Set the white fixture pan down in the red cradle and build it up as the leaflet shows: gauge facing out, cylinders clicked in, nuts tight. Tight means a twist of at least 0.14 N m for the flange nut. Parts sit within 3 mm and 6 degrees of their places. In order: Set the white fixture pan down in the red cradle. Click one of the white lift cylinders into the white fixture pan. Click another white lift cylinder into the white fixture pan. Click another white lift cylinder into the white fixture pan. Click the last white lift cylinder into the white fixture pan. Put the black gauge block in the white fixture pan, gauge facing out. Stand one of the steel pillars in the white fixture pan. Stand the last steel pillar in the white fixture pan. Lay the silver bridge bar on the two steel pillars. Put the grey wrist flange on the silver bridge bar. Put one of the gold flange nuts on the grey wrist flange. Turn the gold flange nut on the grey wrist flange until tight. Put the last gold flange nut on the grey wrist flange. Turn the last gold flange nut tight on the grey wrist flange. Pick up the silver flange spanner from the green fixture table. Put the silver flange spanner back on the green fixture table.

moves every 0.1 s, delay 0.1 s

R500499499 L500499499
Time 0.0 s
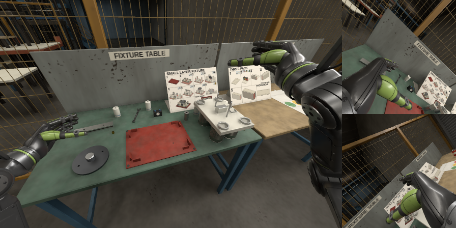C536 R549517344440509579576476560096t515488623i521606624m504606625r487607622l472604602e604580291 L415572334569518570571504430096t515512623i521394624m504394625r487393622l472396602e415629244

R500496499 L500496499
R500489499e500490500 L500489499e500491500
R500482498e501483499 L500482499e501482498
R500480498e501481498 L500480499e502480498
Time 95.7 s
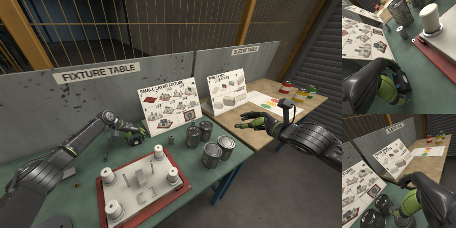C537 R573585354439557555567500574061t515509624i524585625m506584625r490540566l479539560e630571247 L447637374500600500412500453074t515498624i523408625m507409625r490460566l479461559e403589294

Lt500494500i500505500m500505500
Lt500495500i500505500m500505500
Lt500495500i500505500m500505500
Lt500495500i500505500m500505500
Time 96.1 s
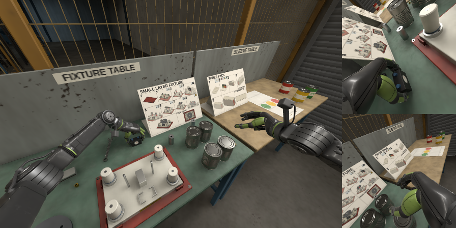C537 R573585354439557555567500574061t515509624i524585625m506584625r490540566l479539560e630571247 L447637374500600500412500453060t515490624i523416625m507416625r490460566l479461559e403589294

Lt500501500i500505500m499500500
Lt500492500i500504500m500504500
Lt501474497i499511499m500511498r500499498l500500498
Lt503459490i499518497m500519495r500500497l501500497
Lt504457487i499521496m499520494r500500497
Lt504457487i498523496m499523494r500500497l501499497
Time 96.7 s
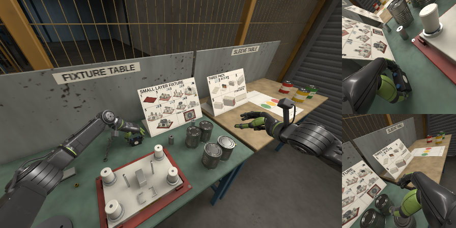C537 R573585354439557555567500574061t515509624i524585625m506584625r490540566l479539560e630571247 L447637374500600500412500453054t515487625i523418625m507418625r490460564l479461558e403589294

Li498523496r500500497
Lr500500497l500500498
Lr500500497l500500498
hold
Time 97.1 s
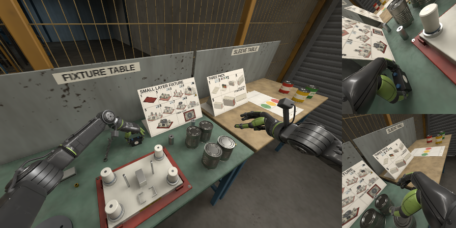C537 R573585354439557555567500574061t515509624i524585625m506584625r490540566l479539560e630571247 L447637374500600500412500453054t515487625i523419625m506418625r490460561l479460555e403589294

Lt504457486r500499497l500499498
hold
hold
L500492499r499499499l500499499
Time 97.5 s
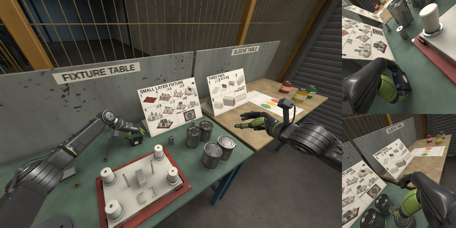C537 R573585354439557555567500574061t515509624i524585625m506584625r490540566l479539560e630571247 L447637374500600500412500453054t515487625i523419625m506418625r490459557l479459552e403589294

L500484499
L499476499
L499473499r500498499l500500499
L499475499
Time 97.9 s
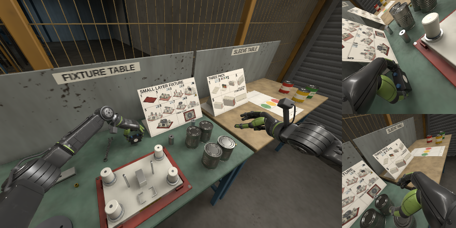C537 R573585354439557555567500574061t515509624i524585625m506584625r490540566l479539560e630571247 L447630374500600500412500453054t516487624i523418625m506418625r490458557l478458551e402587294

L500480499
L500488499
L499495499
hold
